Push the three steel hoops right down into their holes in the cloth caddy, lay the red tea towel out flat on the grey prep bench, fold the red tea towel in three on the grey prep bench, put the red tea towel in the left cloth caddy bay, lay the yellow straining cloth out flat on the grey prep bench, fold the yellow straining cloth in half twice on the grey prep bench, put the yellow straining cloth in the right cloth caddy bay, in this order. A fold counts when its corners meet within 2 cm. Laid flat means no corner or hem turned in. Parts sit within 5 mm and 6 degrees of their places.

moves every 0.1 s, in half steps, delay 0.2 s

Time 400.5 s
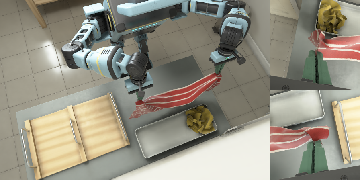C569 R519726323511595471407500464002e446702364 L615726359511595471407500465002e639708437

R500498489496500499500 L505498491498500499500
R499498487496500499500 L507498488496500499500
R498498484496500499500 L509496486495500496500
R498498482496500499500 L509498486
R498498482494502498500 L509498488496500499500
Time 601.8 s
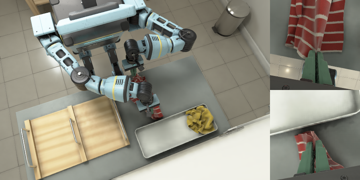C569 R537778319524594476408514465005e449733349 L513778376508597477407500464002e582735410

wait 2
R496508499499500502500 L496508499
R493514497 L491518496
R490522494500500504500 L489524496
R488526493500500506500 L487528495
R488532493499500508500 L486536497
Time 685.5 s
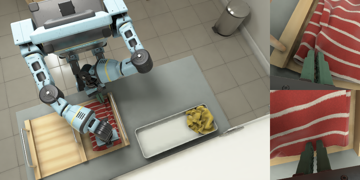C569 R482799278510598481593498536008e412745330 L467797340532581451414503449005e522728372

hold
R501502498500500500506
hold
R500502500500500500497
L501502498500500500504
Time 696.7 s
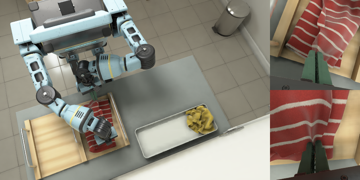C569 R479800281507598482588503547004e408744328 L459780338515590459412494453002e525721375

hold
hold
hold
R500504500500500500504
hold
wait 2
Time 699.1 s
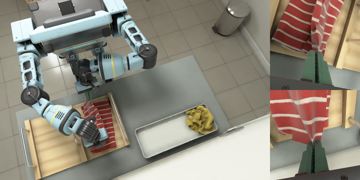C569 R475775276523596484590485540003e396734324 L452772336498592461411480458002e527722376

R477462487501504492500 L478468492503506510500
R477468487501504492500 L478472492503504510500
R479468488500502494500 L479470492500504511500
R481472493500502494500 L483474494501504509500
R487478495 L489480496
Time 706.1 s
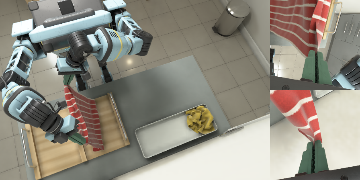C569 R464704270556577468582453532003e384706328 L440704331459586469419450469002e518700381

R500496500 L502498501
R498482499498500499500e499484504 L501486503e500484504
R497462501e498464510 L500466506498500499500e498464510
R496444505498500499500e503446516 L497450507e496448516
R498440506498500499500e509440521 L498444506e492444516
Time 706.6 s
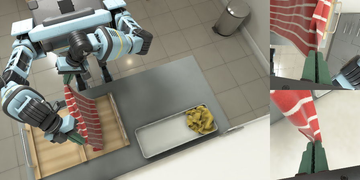C569 R463702270556576468582453532003e384705329 L440703331459586469419450469002e518698381

R500438504e515436527 L499440502498500499500e488442519
R500452500e516446525 L499452502e491450518
R501464498e517454523 L500464500e494458515
R501468496e521452529 L501468496502500501500e494460517
R502482494502500501500e526456533 L503478493e495464519
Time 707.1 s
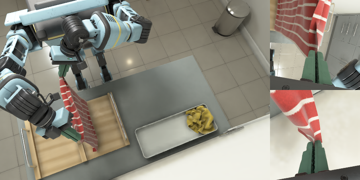C569 R463685272557575467582453533003e387689335 L439687333459585468419450470002e515683386

R504508491504502501500 L504498491504500501500
R504518491 L504510491
hold
R498488499
hold
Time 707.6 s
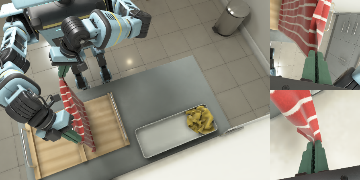C569 R464686270556577468583453531003e393682341 L440685331459586470419450469002e514678389

hold
hold
hold
hold
hold
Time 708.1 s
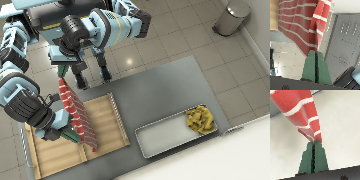C569 R463684270556576467582453531003e392681341 L440684331459586469419450469002e514677389

hold
hold
hold
hold
hold
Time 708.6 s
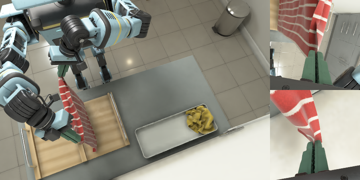C569 R463684270556576467582453531003e392681341 L440684331459586469419450469002e514677389

hold
hold
hold
R500492500498500499500 L499494502499500502500
R497486501496502499500 L497486501
R497480501494502498500 L497480501499500502500
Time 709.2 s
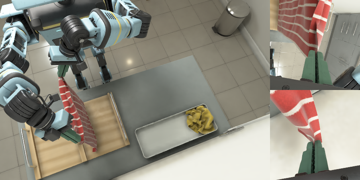C569 R463684270556576467582453531003e392681341 L440684331459586469419450469002e514677389

R496478500491504496500 L493478502499500504500
R492476499489506496500 L490478498499500504500
R490478498489506494500 L488478498499500504500
R488482498493504495500 L486482497
R484488496496502499500 L487486495
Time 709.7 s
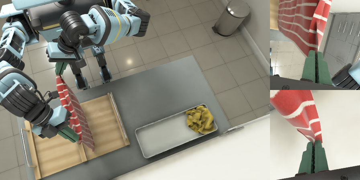C569 R463679270556573462582453532003e387681339 L439680331457585468420448469002e512675389

R484492496 L486492497
R485496494498500499500 L484496496
R486500492 L487498495
R486500492498502499500 L487500495
R491500496 L491502496
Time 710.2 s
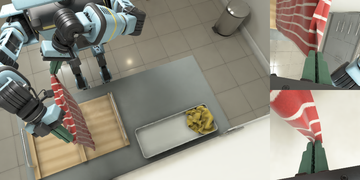C569 R458676269557570457582453532003e382681338 L435676330456584468421447470002e508674389

R493500497 L493500497
hold
hold
hold
hold
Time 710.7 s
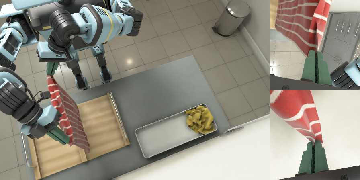C569 R456676268557569456582453532003e380681338 L433676329456584468421447470002e505673388

hold
hold
hold
hold
hold
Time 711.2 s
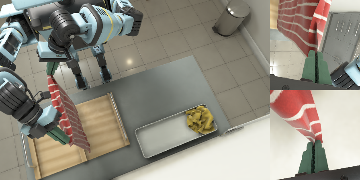C569 R456676268557569456582453532003e380681338 L433676329456584468421447470002e505673388

hold
hold
hold
hold
hold
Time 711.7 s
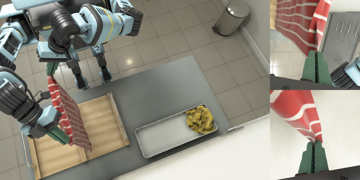C569 R456676268557569456582453532003e380681338 L433676329456584468421447470002e505673388

hold
hold
hold
hold
hold
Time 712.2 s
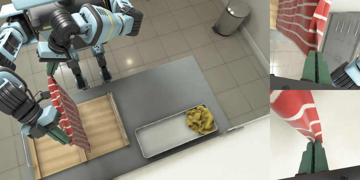C569 R456676268557569456582453532003e380681338 L433676329456584468421447470002e505673388

hold
R496500499 L498502499
R493500497 L498504499
R493502495 L496506499
R493504495 L496506499501500498500
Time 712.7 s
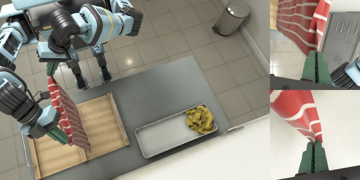C569 R455676268557569456582453532003e380681337 L432676329456584468421447470002e505673388

R493504497 L498508499
R493504497 L499508497501500498500
R496506499 L501508498
R500510500 L502510501
R506514502 L507514503
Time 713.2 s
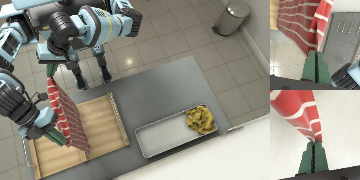C569 R453677267557569456582453532003e378682337 L432678329457585469420448469002e505674388

R511516504 L512518502
R519518507502498501500 L519522507e530508505
R524522509504498501500 L524526511
R530526511504498501500 L527526514
R533534510504498501500 L530532511
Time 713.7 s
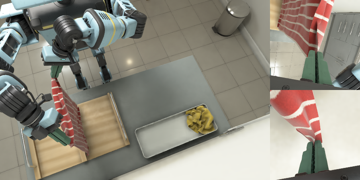C569 R456681268557570457582453532003e377684336 L435683330457585468420448470002e509676388

R531528509504498501500 L530528511
R532530512504498501500 L532530512
R532532512504498501500 L531532514
R531532514504498501500 L531532514
R529532513504496501500 L532532512
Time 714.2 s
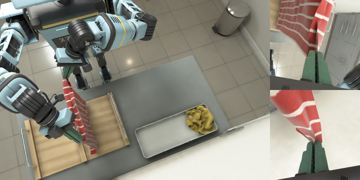C569 R465689271557572460582453532003e381687335 L443691333457585468420448469002e520682389

R527530512504496501500 L530530511
R524526509504498500500 L526526510
R521524508504498500500 L523524507
R517522506 L518520504
R513514505 L511516504e516504508
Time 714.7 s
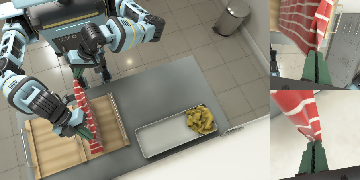C569 R472697274557574464582453532003e385690335 L451699336457585468420448470002e530688392

R507506503 L507508503
R502502501
hold
hold
hold
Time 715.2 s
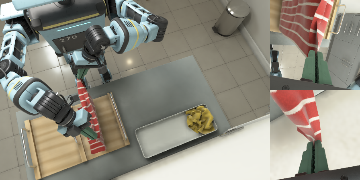C569 R475700275557574465582453532003e387692334 L453702337457585468420448469002e534690394

hold
hold
hold
hold
hold
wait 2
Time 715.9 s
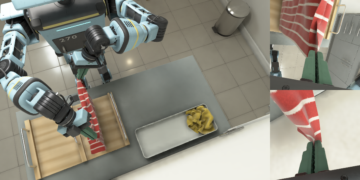C569 R475700275557574465582453532003e387692334 L453702337457585469420448469002e534690394

R494494498 L493494497
R487488495498502499500 L485486494
R479480494 L479478494
R475476493496502499500 L475474493
R473470492496502499500 L469470491
R472466489494502498500 L464466487
R466462487494502498500 L463462486
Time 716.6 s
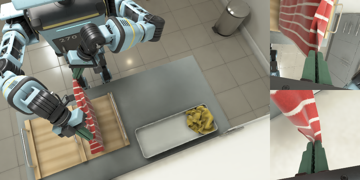C569 R471697274557574464582453532003e384691334 L450699336457585469420448469002e529687392

R461462485496504499500 L463462486
R461464485496504499500 L464462487
R464464487494502498500 L466462487
R465464485496502499500 L468462488
R463462484496502499500 L468462488
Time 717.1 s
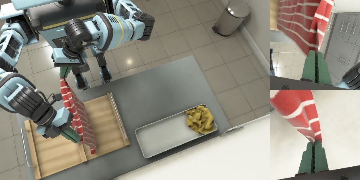C569 R461686270557571459582453532003e379687335 L439688332457585469420448469002e517680388

R466464487496502499500 L471466487
R470470489496502499500 L475474488
R478478490 L482482491
R484486492 L488488493
R491496495
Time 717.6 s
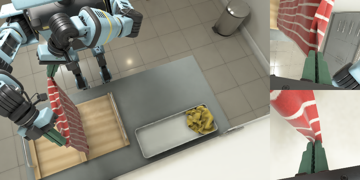C569 R452677266557569455582453532003e376683336 L431679328457585469420448469002e504674387

R493502495 L496498499
R496506499 L498502499
R497510501 L499508502
R498512499502500501500 L501512503
R502514501 L501512503
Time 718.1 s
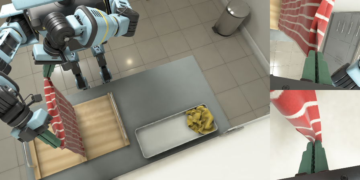C569 R449676265557568455582453532003e375682336 L429677328457585469420448469002e501673387

R506516500 L504514501e512500502
R508518501502500501500 L507518503
R513522505502498501500 L513522505
R521526508504498501500 L521528508
R526532510504498501500 L529532509
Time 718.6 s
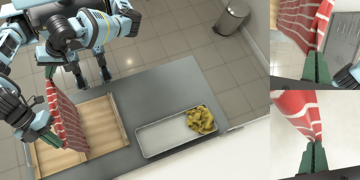C569 R450679265557569455582453532003e374684335 L430680328457585468420448469002e505674387

R531532514504498501500 L534532511
R531534514504498501500 L534534513
R531532514504496501500 L531534514
R532530512504496501500 L529534513
R534532511504498501500 L532532512
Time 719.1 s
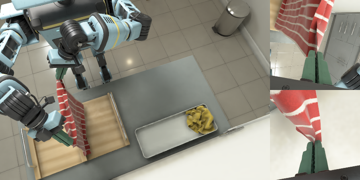C569 R456687268557571459582453532003e375688334 L437688330457585468420448470002e516680388

R533534510504498501500 L534534511
R530534511504498501500 L534534511
R526530510504498501500 L528530511
R522526508504498501500 L522524510
R517518506 L517518506
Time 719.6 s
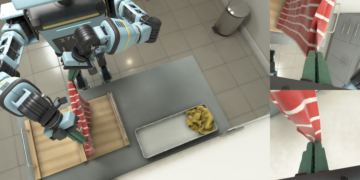C569 R466697271557574463582453532003e380692333 L446699334457585468420448469002e527687390

R513512505 L511514504
R507506503 L506508502
hold
hold
hold
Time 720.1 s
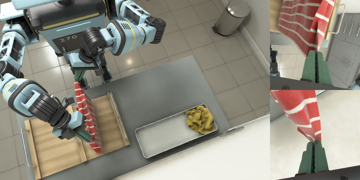C569 R470702273556575465582453532003e383694333 L451704336457585468420448469002e532691392

hold
hold
hold
hold
hold
